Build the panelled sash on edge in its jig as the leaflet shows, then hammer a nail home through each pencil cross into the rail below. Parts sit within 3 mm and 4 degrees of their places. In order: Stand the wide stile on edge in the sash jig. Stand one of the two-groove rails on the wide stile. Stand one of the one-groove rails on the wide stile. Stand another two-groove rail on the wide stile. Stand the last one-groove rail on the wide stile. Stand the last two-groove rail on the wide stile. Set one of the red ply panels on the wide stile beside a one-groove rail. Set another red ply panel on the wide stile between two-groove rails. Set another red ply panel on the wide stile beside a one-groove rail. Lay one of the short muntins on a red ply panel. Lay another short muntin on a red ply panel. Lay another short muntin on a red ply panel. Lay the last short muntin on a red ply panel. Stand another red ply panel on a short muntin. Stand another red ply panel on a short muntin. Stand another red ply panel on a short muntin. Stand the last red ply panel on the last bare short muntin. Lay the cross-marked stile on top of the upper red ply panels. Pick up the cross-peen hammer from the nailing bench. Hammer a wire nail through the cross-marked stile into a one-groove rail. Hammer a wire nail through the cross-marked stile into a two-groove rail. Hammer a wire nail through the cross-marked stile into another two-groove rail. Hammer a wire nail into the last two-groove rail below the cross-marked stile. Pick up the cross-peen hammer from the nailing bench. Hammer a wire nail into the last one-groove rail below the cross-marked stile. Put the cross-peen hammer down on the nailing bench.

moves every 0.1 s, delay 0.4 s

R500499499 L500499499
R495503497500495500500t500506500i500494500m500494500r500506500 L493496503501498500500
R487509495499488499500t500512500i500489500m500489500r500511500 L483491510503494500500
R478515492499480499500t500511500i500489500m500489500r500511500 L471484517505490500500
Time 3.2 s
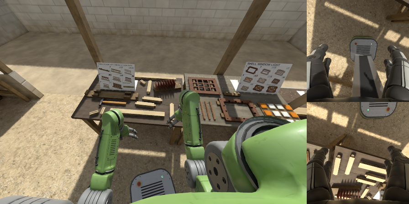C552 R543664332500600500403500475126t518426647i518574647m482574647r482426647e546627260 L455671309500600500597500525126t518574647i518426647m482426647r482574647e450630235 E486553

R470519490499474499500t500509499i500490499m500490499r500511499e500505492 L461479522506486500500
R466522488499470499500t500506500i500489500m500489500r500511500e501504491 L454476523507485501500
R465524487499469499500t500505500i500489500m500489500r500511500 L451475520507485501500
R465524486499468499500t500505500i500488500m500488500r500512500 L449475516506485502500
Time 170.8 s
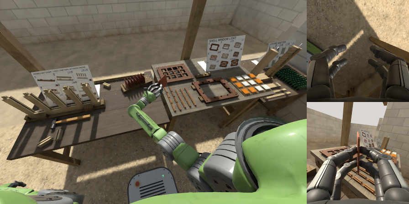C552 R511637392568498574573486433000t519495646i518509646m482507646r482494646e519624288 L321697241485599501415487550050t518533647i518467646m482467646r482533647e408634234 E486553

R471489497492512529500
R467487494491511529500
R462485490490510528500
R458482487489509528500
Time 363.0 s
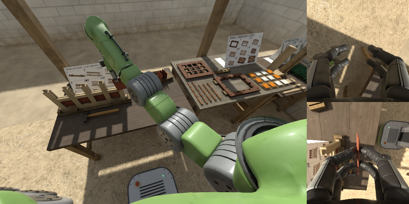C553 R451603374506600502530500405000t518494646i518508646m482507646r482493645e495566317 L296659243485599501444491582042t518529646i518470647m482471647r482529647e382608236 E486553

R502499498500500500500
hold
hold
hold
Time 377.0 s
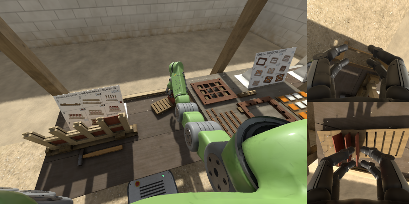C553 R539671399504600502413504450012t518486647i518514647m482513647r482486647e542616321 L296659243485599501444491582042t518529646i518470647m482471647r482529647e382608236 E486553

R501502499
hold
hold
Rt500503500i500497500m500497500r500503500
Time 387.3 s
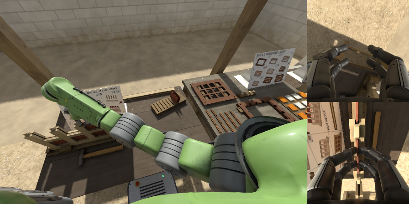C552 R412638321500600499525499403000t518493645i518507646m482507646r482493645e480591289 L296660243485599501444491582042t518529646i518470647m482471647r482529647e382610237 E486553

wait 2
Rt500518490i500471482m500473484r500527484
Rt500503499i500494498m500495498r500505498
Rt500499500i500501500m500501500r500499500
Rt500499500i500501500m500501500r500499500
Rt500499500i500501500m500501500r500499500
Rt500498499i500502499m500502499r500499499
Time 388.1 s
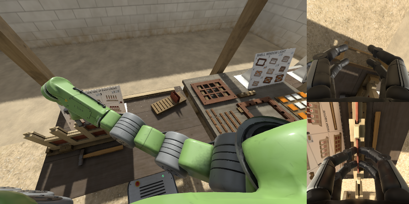C552 R412638321500600499525499403000t518492646i518508646m482508646r482492646e481591289 L296660243485599501444491582042t518529646i518470647m482471647r482529647e382610237 E486553

Rt500493500i500507500m500507500r500493500
Rt500493500i500508500m500507500r500492500
R501499499i500506500r500494501
Ri500502500
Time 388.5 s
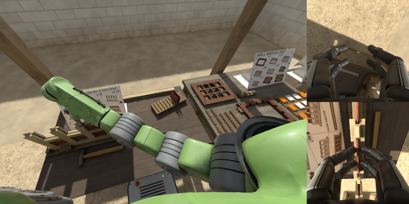C552 R412638321500600499525499403004t518490646i518510647m482510646r482490646e481591289 L296660243485599501444491582042t518529646i518470647m482471647r482529647e382610237 E486553

hold
hold
R503485499t500503501i500497500m500497500r500503500
R505471501500501499500t500506499i500490497m500491497r500510497
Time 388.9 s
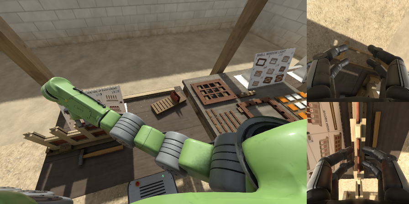C552 R412638321500600499525499403018t518483646i518517646m482517646r482483647e480591289 L296660243485599501444491582042t518529646i518470647m482471647r482529647e382610237 E486553

R513469515500506499500t500500501i500498500m500499500r500502500
R524479531500510499500t500504499i500494498m500495499r500506498
R533491544500514500500t500499501i500503502m500502502r500497502
R539501549500515500500r500498501
R543507550500516499500i500503501r500497501
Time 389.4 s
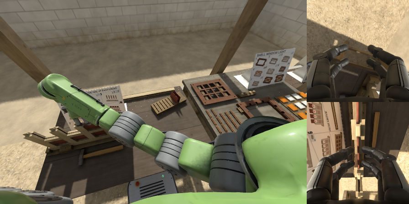C552 R413631321501600499524499403009t518487646i518512645m482512645r482488645e481586290 L296660243485599501444491582042t518529646i518470647m482471647r482529647e383610237 E486553

R544507547500516499500
R545508544501516500500
R547510542501516500500
R550511540501516499500
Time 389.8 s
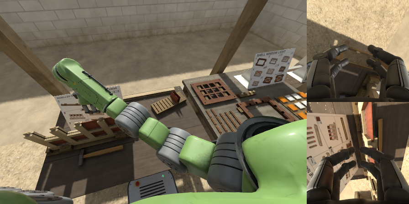C552 R426628340501600499504499400011t518486647i518513647m482513646r482487647e488586299 L296660243485599501444491582042t518529646i518470647m482471647r482529647e382610237 E486553

R552512538501517499500
R553515535501517500500
R554516533500516500500
R556517529500516500500
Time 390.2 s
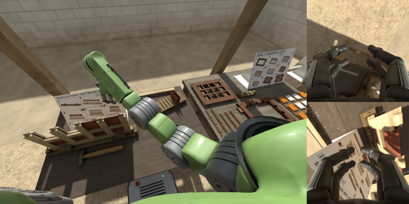C552 R441632356501600499484499401012t518486647i518514646m482514647r482486646e496590306 L296660243485599501444491582042t518529646i518470647m482471647r482529647e382610236 E486553

R556518526501516500500
R557520523501516499500
R557522521501515499500
R558523518500515500500
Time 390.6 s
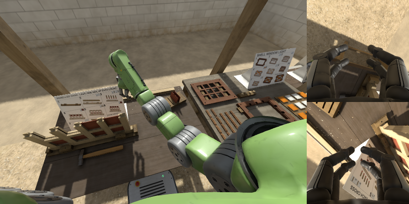C552 R465639373501600499459499409012t518486647i518514646m482514647r482486647e509597313 L296660243485599501444491582042t518529646i518470647m482471647r482529647e382610236 E486553

R558524515500516500500
R559525512501516499500
R558526509501516499500
R557526507501515500500
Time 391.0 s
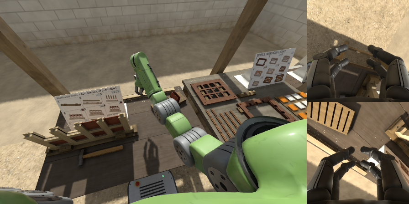C552 R488648383501600499440500420012t518486647i518514646m482514647r482486647e521605316 L296660243485599501444491582042t518529646i518470647m482471647r482529647e382610236 E486553

R553524505501514500500
R544521502500512500500
R532515500500509500500
R517507500
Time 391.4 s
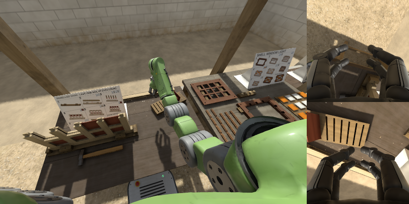C553 R512658388501600500423500436012t518486647i518514646m482514647r482486647e533613315 L296660243485599501444491582042t518529646i518470647m482471647r482529647e382610236 E486553

R506502499
hold
hold
hold
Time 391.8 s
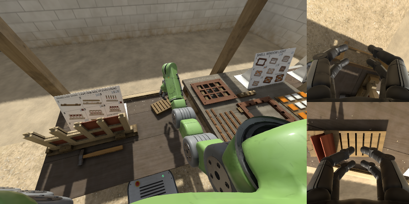C553 R527666389500600499414500449012t518486647i518514646m482514647r482486647e539617314 L296660243485599501444491582042t518529646i518470647m482471647r482529647e381609236 E486553

hold
hold
R500500500
hold
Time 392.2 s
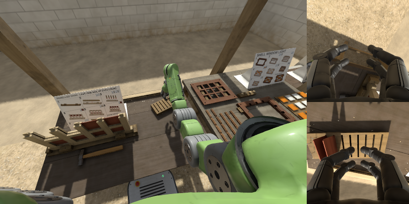C552 R528666389500600500414500449012t518486647i518514646m482514647r482486647e539617314 L296660243485599501444491582042t518529646i518470647m482471647r482529647e382610236 E486553

hold
hold
B500499500
R502499499 B504491500
B511477499
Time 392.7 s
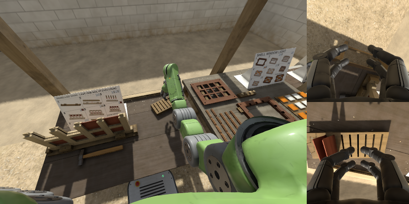C552 R528666390500600500414500449012t518486647i518514646m482514647r482486647e539617314 L296660243485599501444491582042t518529646i518470647m482471647r482529647e382610236 E486553

B517464499
B520457498
B519458498
B515468499
B507484500
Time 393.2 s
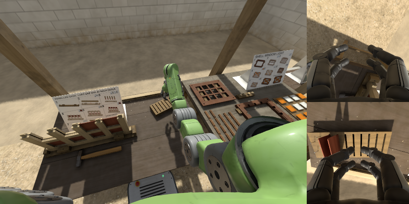C552 R530665391501600500414501449012t518486647i518514646m482514647r482486647e542617317 L298662244486599502444491582042t518529646i518470647m482471647r482529647e385610239 E486553

hold
hold
R496496496501500499500
hold
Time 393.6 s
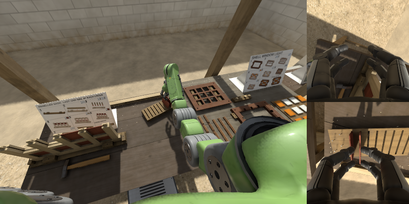C553 R526667388499600499414499449012t518486647i518514646m482514647r482486647e535617311 L294658241484599500444491582042t518529646i518470647m482471647r482529647e378609233 E486553

hold
hold
hold
R499498497
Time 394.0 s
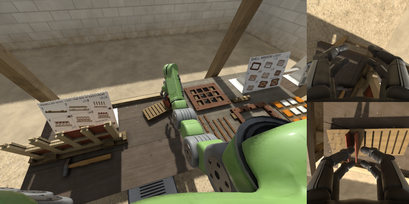C552 R529665390501600501414501449012t518486647i518514646m482514647r482486647e540617316 L297661244486599502444490582042t518529646i518470647m482471647r482529647e383610238 E486553

hold
hold
R500509499501500498500
R499519498502501497500
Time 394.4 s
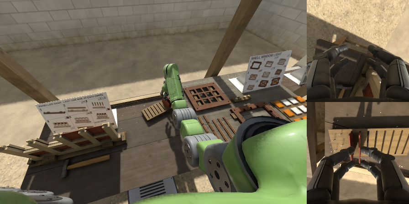C553 R527666389500600500414500449012t518486647i518514646m482514647r482486647e538617314 L296660243485599501444491582042t518529646i518470647m482471647r482529647e381609236 E486553

R499523497
R499520498501500499500
R498515497
R496510496
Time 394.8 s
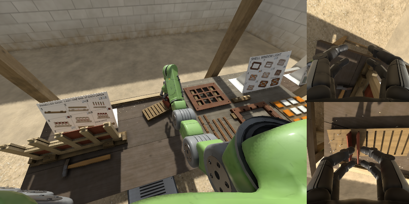C552 R527670389503600501414503449012t518486647i518514646m482514647r482486647e538619313 L296660243485599501444491582042t518529646i518470647m482471647r482529647e382610236 E486553

hold
R500501499
hold
hold
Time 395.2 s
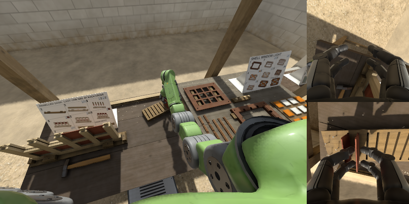C552 R526677388504600502414504449012t518486647i518514646m482514647r482486647e537622311 L296660243485599501444491582042t518529646i518470647m482471647r482529647e382610236 E486553

hold
Rt500503500i500498500m500497500r500503500
Rt500506500i500496500m500495500r500505500
Ri500496500m500495500
Ri500496500m500495500r500505500
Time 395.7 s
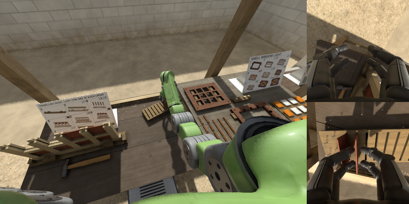C552 R526677388504600502414504449012t518486647i518514646m482514647r482486647e537622311 L296660243485599501444491582042t518529646i518470647m482471647r482529647e382610236 E486553

Rt500500499i500496500m500495500r500500499
Ri500496500m500499499
Rt500502499i500499500m500498499r500502499
Rt500515494i500484492m500482491r500520491
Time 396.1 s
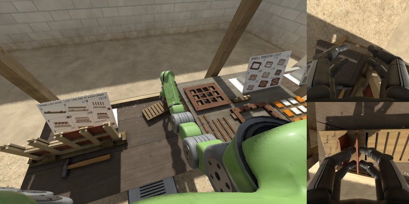C552 R526677388504600502414505449004t518490647i518510646m482509647r482490647e537622311 L296660243485599501444491582042t518529646i518470647m482471647r482529647e382610236 E486553

Rt500526486i500469480m500467479r500535479
Rt500533479i500459468m500457467r500544468
R501497499t500531479r500542468
R500490499m500458467r500541469
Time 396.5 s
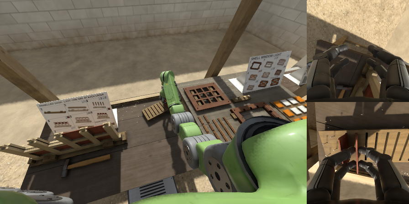C552 R526677388504600502414505449002t518490647i518508647m482508647r482489646e537622311 L296660243485599501444491582042t518529646i518470647m482471647r482529647e382610236 E486553

R500481499
R501478499t500530480
R502482498
R502489499
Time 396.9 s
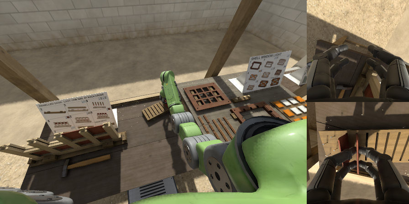C553 R526676388504600502414504449000t518493646i518507646m482507646r482493645e537622311 L296660243485599501444491582042t518529646i518470647m482471647r482529647e382609236 E486553

hold
hold
hold
R491490495500497500500
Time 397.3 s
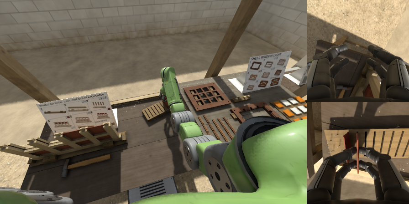C552 R526669388504600502414505449000t518493646i518507646m482507646r482493645e537620312 L296660243485599501444491582042t518529646i518470647m482471647r482529647e382610236 E486553

R480480490499492500500
R467473485499487500500
R458472480499483500500
R452470477499482501500
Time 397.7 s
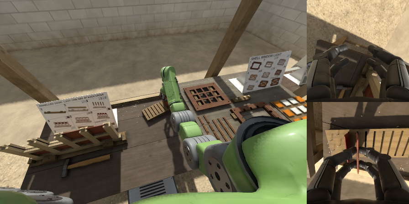C553 R525668387504600502415504448000t518493646i518507646m482507646r482493645e536619311 L296660243485599501444491582042t518529646i518470647m482471647r482529647e382610236 E486553

R450469477499482501500
R450469477499482501500e478475493 Le499500501
R450469477499481500500i500459468e478468492 Le499501501
R451468478499482500500e478464493 Le499501501
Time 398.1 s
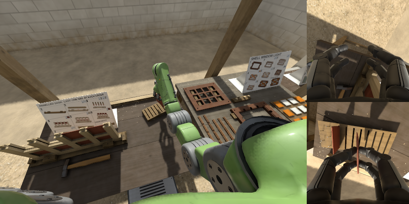C552 R508656380503600502428504431000t518493646i518507646m482507646r482493645e530615309 L296660243485599501444491582042t518529646i518470647m482471647r482529647e382610236 E486553

R451467478499482501500e477465495 Le499501500
R451467479499483501500e476464497 Le499501500
R451467481499483501500
R451466482499482501500
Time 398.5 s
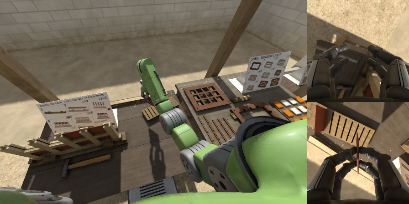C552 R488645371503600502448503415000t518493646i518507646m482507646r482493645e521605305 L296661243485599501444491582042t518529646i518470647m482471647r482529647e382611236 E486553

R450466483499482501500
R451466484499483501500
R451464484499482501500
R452464485499482501500
